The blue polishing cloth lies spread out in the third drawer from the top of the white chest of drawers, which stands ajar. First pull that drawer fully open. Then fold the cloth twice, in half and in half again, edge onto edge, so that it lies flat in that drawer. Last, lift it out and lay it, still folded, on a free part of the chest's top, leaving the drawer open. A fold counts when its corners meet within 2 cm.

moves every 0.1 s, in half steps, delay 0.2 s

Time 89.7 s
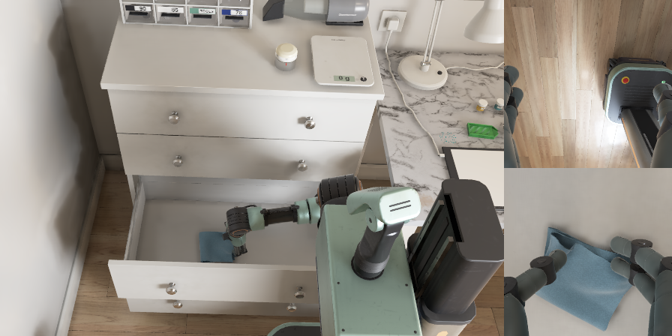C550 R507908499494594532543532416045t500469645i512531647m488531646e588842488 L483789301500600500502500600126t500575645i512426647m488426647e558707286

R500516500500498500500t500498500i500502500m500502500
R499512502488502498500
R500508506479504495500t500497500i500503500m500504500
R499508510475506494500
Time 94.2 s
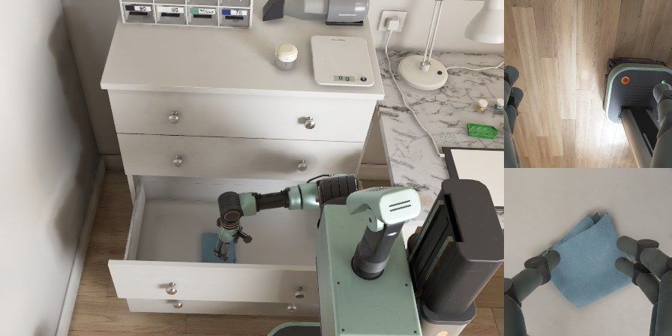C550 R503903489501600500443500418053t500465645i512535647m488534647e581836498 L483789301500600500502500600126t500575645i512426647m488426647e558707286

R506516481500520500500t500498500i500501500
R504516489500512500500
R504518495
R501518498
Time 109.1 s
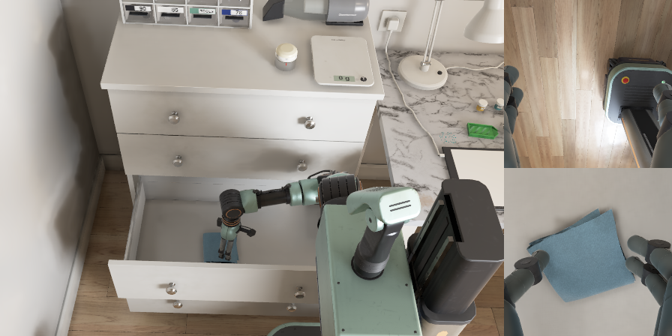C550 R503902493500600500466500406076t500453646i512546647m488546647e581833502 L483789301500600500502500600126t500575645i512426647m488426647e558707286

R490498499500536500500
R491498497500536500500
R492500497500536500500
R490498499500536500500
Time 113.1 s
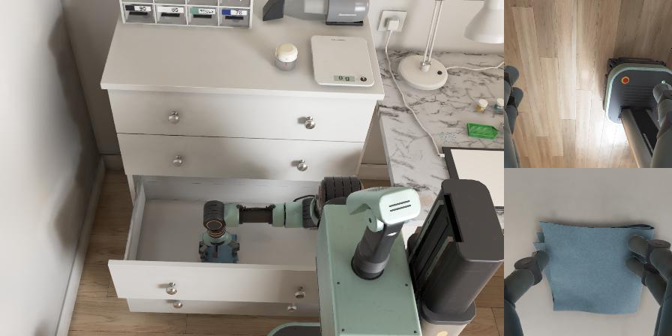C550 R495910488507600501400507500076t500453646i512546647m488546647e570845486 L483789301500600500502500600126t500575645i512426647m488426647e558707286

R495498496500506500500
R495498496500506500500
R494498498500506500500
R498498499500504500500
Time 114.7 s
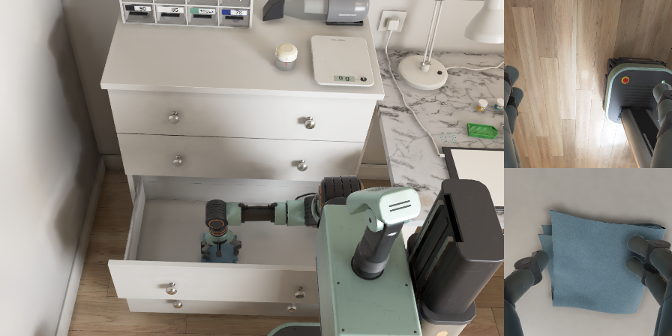C550 R497911490507600501401507491076t500453646i512546647m488546647e572844488 L483789301500600500502500600126t500575645i512426647m488426647e558707286

R505500504500494500500
hold
hold
hold
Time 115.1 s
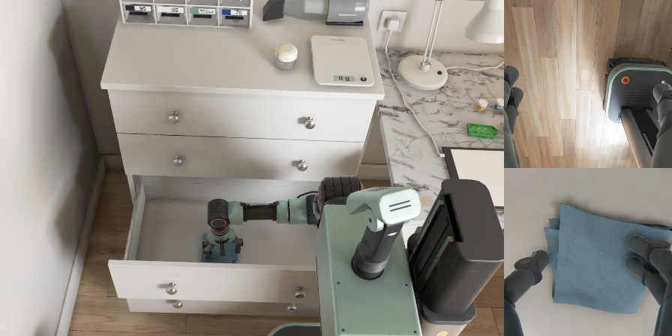C550 R498911491507600502401507486076t500453646i512546647m488546647e573843489 L483789301500600500502500600126t500575645i512426647m488426647e558707286

R501490498499502502500i500501500
R501482496499506502500
R502486494501514504500
R499496489501522509500
R498502487501528511500
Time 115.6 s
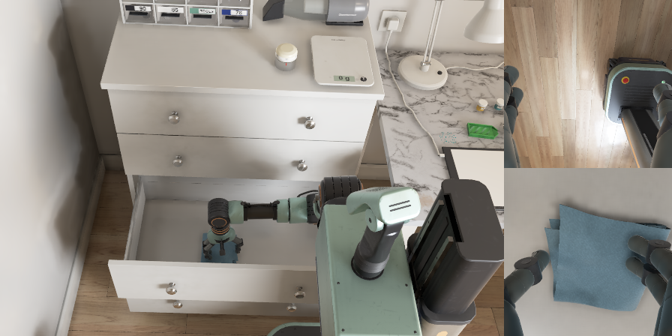C550 R498909490506600501401506489077t500453646i512546647m488546647e574842490 L483789301500600500502500600126t500575645i512426647m488426647e558707286

R500502487499530510500
R499502489499528510500
R500504494499520508500
R500508494501512504500
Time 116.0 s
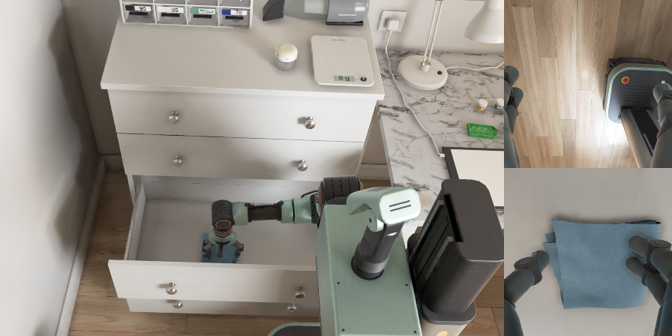C550 R497909488500600501400500507077t500453646i512547647m488546647e576842490 L483789301500600500502500600126t500575645i512426647m488426647e558707286

R499512496
R501514498
R501514498
R501510498
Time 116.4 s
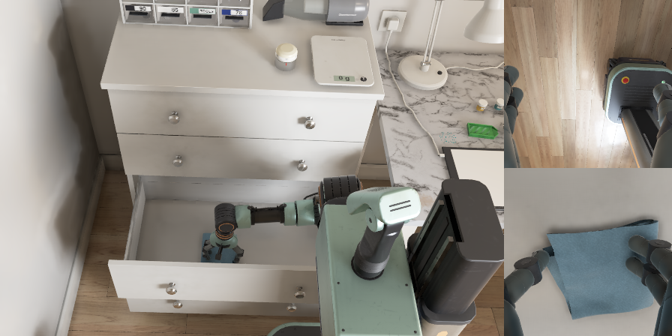C550 R497911486496600501402496518077t500453646i512547647m488546647e578843488 L483789301500600500502500600126t500575645i512426647m488426647e558707286

Rt500497500i500502500m500503500
R499500502i500503500
R497500501t500495500i500505500m500506500
R496500501t500495500i500505500
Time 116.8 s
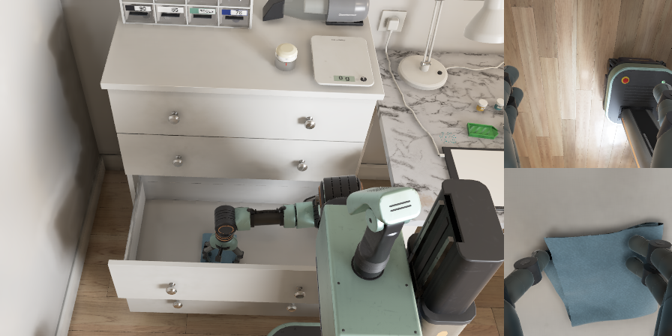C550 R497913486496600501402496517078t500452646i512547647m488546647e578844487 L483789301500600500502500600126t500575645i512426647m488426647e558707286

R496500501t500494499i500506499
R496500501500498500500t500494499i500506500m500503500
R497500501t500495499i500505500
R497500501
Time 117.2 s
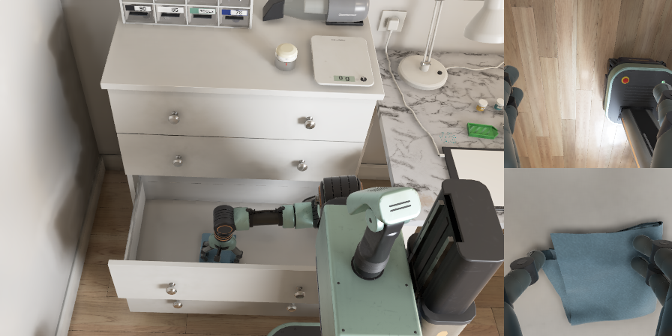C550 R496913486496600501402496517089t500447645i512553646m488552647e577844486 L483789301500600500502500600126t500575645i512426647m488426647e558707286

Rt500498500
Rt500501500m500501499
Rt500503501i500500499
R502498501t500504501i500501500
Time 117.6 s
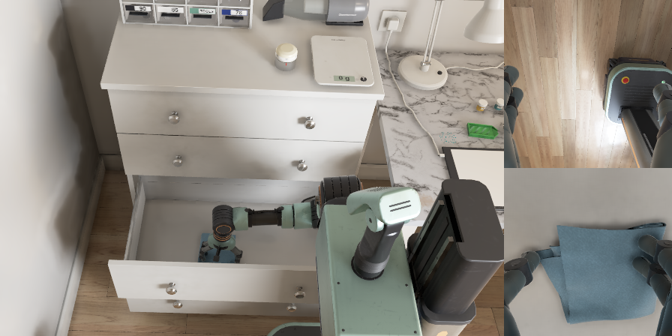C550 R495913486496600501401496517095t500443645i512556647m488553647e576844486 L483789301500600500502500600126t500575645i512426647m488426647e558707286

R500486500t500505501i500498500m500499500
R500478500
R501480503500492500500
R501488504500486500500
R501494504500484500500i500496500m500496500
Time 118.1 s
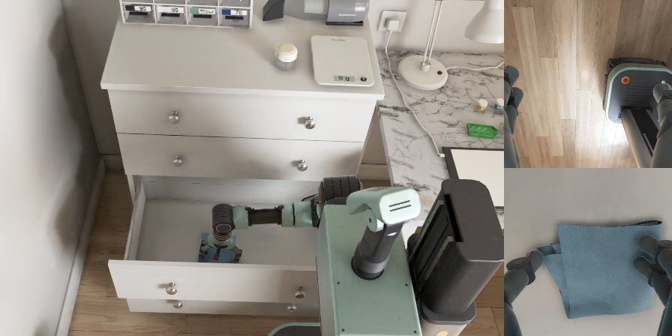C550 R495910487496600501401496516089t500448646i512555646m488553646e576843488 L483789301500600500502500600126t500575645i512426647m488426647e558707286

R499496504501484498500t500502499i500494500m500494500
hold
Rt500502500i500494500m500495500
Rt500502500i500495500
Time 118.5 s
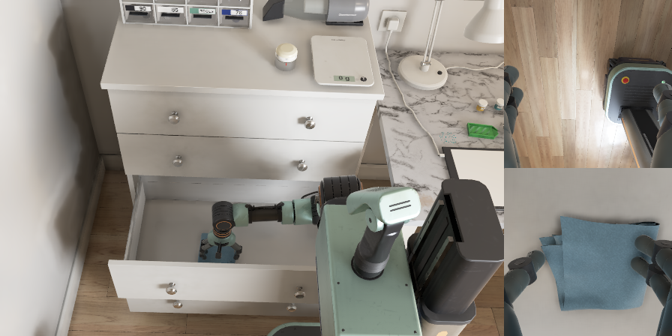C550 R495909487497600501400497504084t500449645i512550646m488549646e576843489 L483789301500600500502500600126t500575645i512426647m488426647e558707286

R502500501t500503500
R502506501t500503500
R500514500t500500501i500498500m500498500
R500516500t500501500i500498500
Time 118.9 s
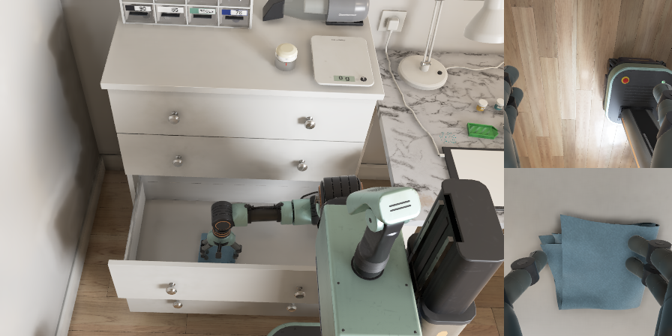C550 R495910487497600501400497504077t500452645i512545646m488545646e576843488 L483789301500600500502500600126t500575645i512426647m488426647e558707286

R500514500
R503510499t500502500m500499500
R501502498t500503500i500498500m500498500
R500502500t500502500
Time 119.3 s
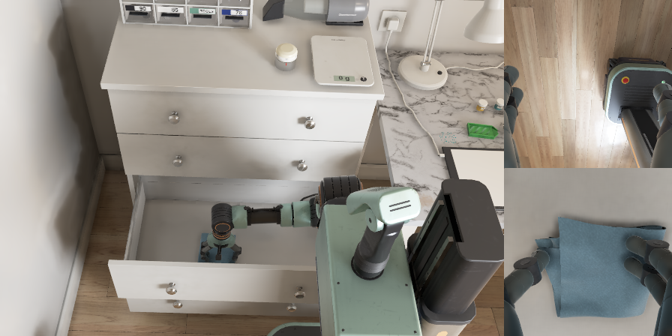C550 R495913487497600501400497504074t500453645i512544646m488544646e575844487 L483789301500600500502500600126t500575645i512426647m488426647e558707286

R496502501t500502500i500497500m500498500
R496502501t500502500m500498500
R496502501t500503500i500498500m500498500
R496502501500502500500m500498500
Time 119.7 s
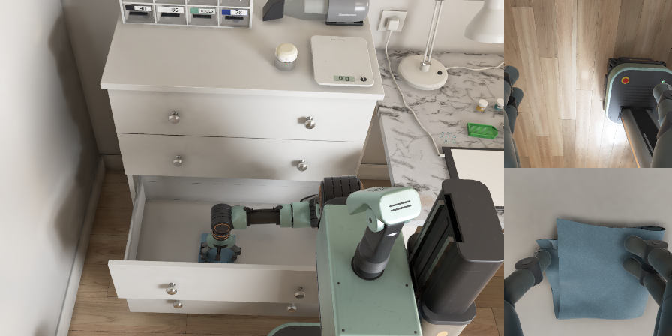C550 R494913487497600501400497504071t500454645i512542646m488542646e575844486 L483789301500600500502500600126t500575645i512426647m488426647e558707286

R496502499t500503500i500498500m500498500
Rt500503500m500498500
Ri500498501m500498500
Rt500503500m500498500
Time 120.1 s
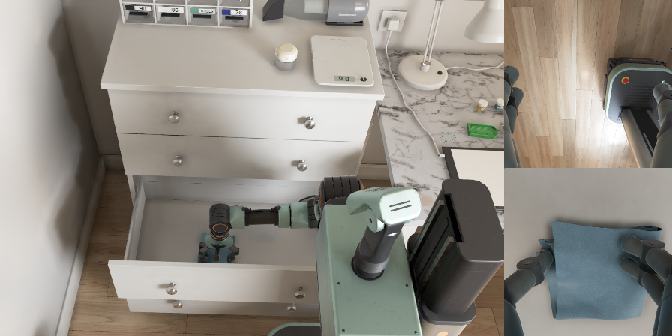C550 R493913487497600501400497505066t500457645i512539646m488540646e574845486 L483789301500600500502500600126t500575645i512426647m488426647e558707286

Rm500498500
R502502501i500498500m500498500
Rt500502500i500498500m500498500
Rm500498500
Rt500502500i500498500
Rm500498500
R502502501499500504500t500502500i500497500
R504500501499500510500m500498500
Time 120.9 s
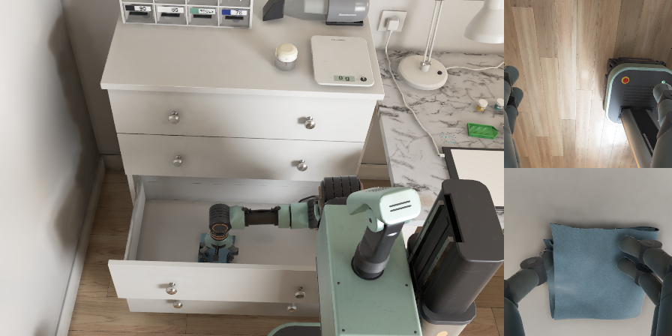C550 R493913487497600501400497505060t500460645i512537646m488537646e574844486 L483789301500600500502500600126t500575645i512426647m488426647e558707286

R506496500501500517500
R506494500502500524500
R504496499502500520500i500502500m500502500
hold
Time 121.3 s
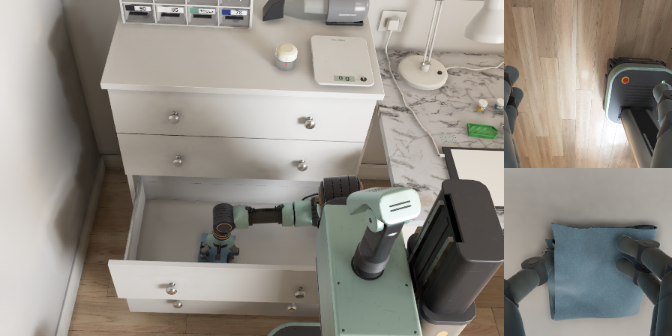C550 R493912487490600501401490505057t500461645i512535646m488535646e578843488 L483789301500600500502500600126t500575645i512426647m488426647e558707286

Rt500500501
hold
hold
R500500500500500500500
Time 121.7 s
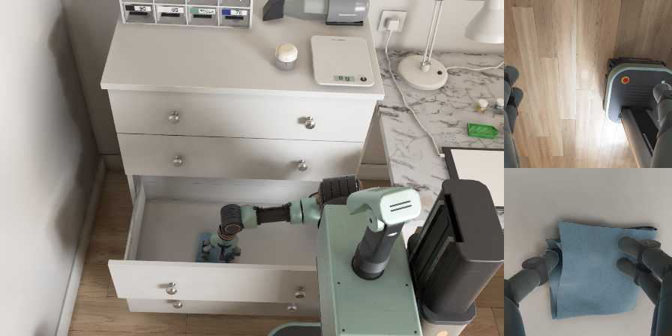C550 R494912487483598502402482505058t500462645i512537646m488537646e582841490 L483789301500600500502500600126t500575645i512426647m488426647e558707286

Rt500499500
R500500500
hold
hold
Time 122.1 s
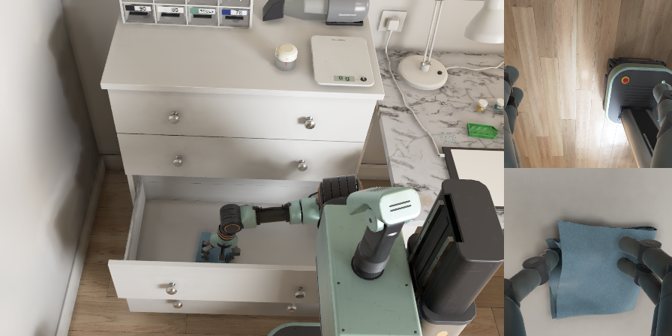C550 R494912487483599502402483505058t500462645i512537646m488537646e582842490 L483789301500600500502500600126t500575645i512426647m488426647e558707286

R504486499t500498500i500502500m500502500
R506472502t500495500i500505500m500505500
R502468507499502497500t500491500i500509500m500509500
R496472511499502491500t500493500
R489474520499504485500
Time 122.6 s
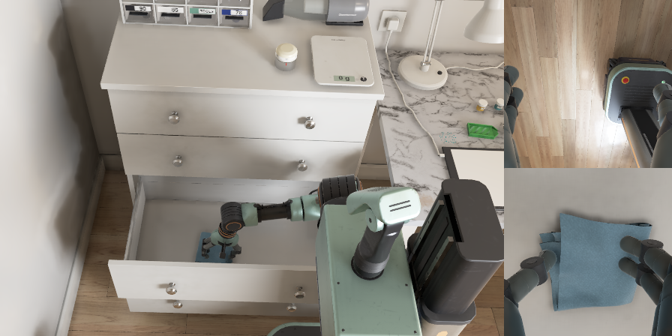C550 R494907488484599501402484506067t500457645i512541646m488541646e582839493 L483789301500600500502500600126t500575645i512426647m488426647e558707286

R485476525496506480500
R487482521498506482500
R490486516498504487500
R496492507
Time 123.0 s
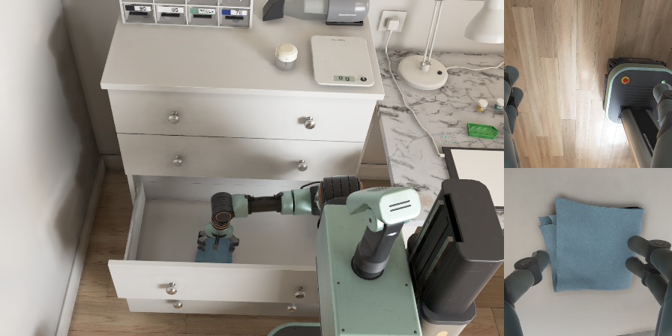C550 R492903492495600500401495509076t500453645i512546646m488546646e576839495 L483789301500600500502500600126t500575645i512426647m488426647e558707286

hold
hold
R497502520501502496500
R494508542501504492500
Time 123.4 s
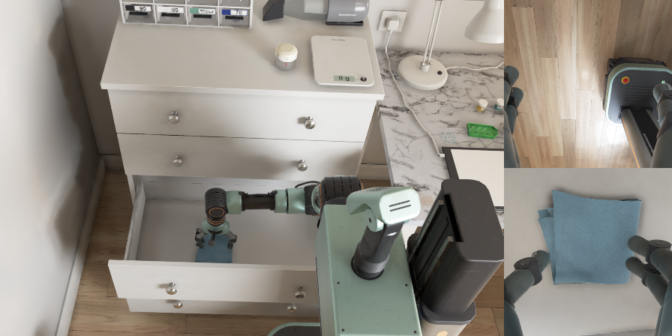C550 R491902493499600500401499510076t500453645i512546646m488546646e571839495 L483789301500600500502500600126t500575645i512426647m488426647e558707286

R491512556499504491500
R491514556499504491500
R497518541
R502522518501502498500
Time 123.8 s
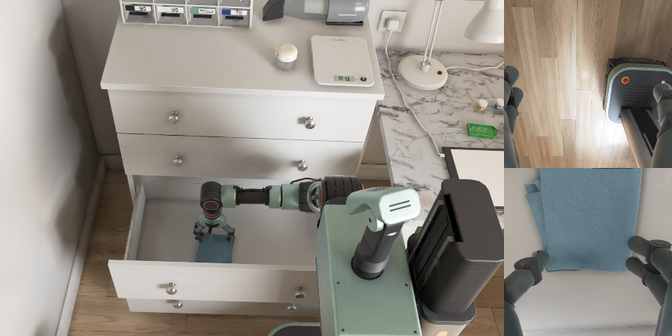C550 R489905504506600499401506513076t500453645i512546646m488546646e565837497 L483789301500600500502500600126t500575645i512426647m488426647e558707286

R507520504
R506518500500500500500
R509514499
R509508499
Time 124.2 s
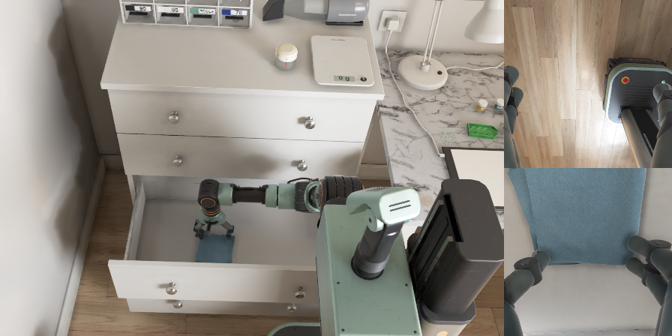C550 R490909506507600499401507514076t500453645i512546646m488546646e564838496 L483789301500600500502500600126t500575645i512426647m488426647e558707286

R510504497
R510500497
R511498499
R511498499
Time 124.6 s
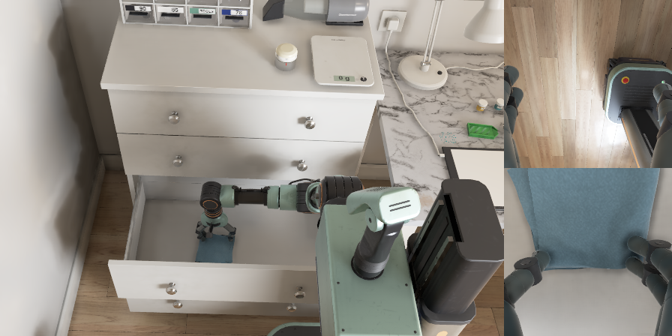C550 R492911506507600499401507514076t500453645i512546646m488546646e566838496 L483789301500600500502500600126t500575645i512426647m488426647e558707286

R509500499
R509496499
R507484498
R505474497
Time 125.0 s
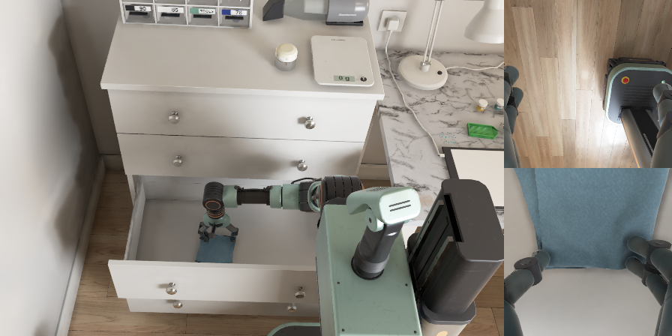C550 R494911506507600499401507514076t500453645i512546646m488546646e567838497 L483789301500600500502500600126t500575645i512426647m488426647e558707286

R502472494500496500500
R501476485499492502500
R500480475501486504500
R502484463500478506500
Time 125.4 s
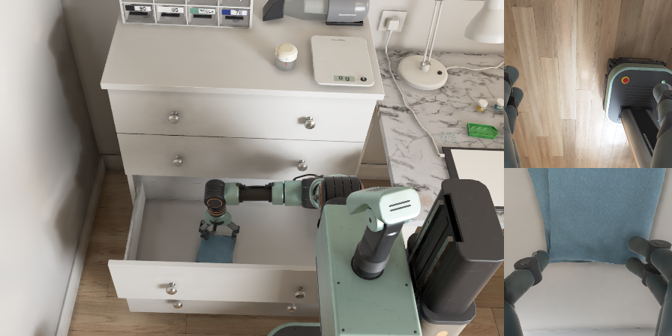C550 R494906504506600499401506511076t500453645i512546646m488546646e569836500 L483789301500600500502500600126t500575645i512426647m488426647e558707286

R504486457500474506500
R501486458500476506500
R501490466500482506500
R501492477499488504500
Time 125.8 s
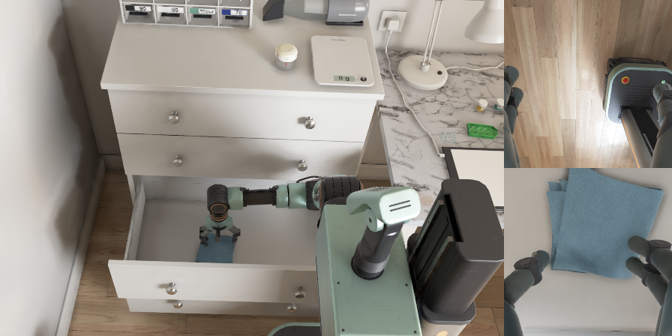C550 R495903496501600500400501494076t500453645i512546646m488546646e573837497 L483789301500600500502500600126t500575645i512426647m488426647e558707286

R501496490499494502500
R501498496
hold
hold
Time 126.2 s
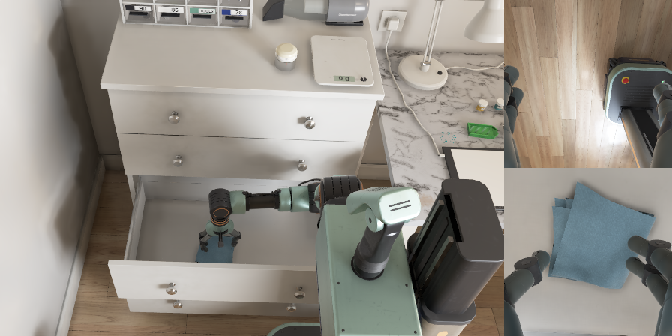C550 R495902493499600500401499488076t500453645i512546646m488546646e574838497 L483789301500600500502500600126t500575645i512426647m488426647e558707286

R504500501500492500500t500504500i500495500m500495500
R506500502500484500500t500505500
R509502505499476502500t500505500i500494500m500495500
R513502506499468502500t500501500i500499500m500499500
R515502507499464502500t500501500i500499500m500499500
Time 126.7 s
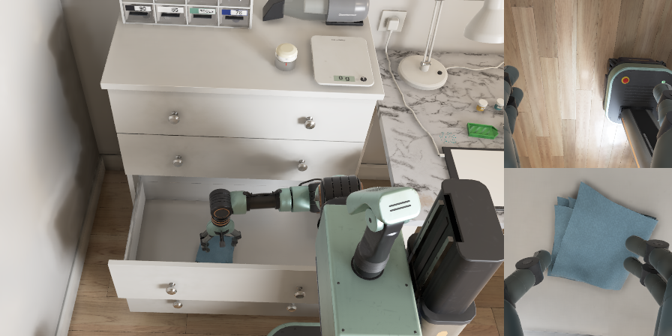C550 R495902493499600500402499483070t500456645i512543646m488543646e575838497 L483789301500600500502500600126t500575645i512426647m488426647e558707286

R513504506499464502500t500503500i500498500m500497500
R513504506498464499500t500501500i500499500m500499500
R512504508500462500500t500501500i500499500m500499500
R515504507499462502500t500501500i500499500m500499500
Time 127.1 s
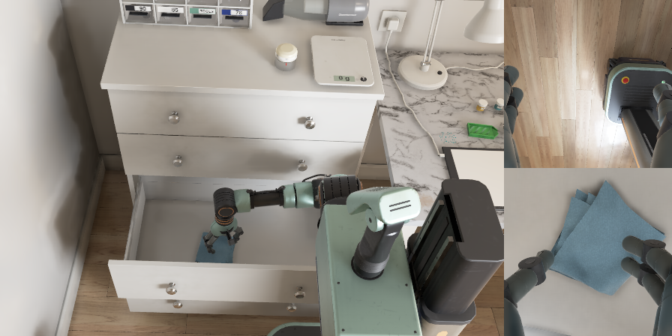C550 R498903494498600499411498455064t500459645i512540646m488540646e578835500 L483789301500600500502500600126t500575645i512426647m488426647e558707286

R515502507499462502500
R515502507499462502500
R513504506500464500500
R513504506500462500500
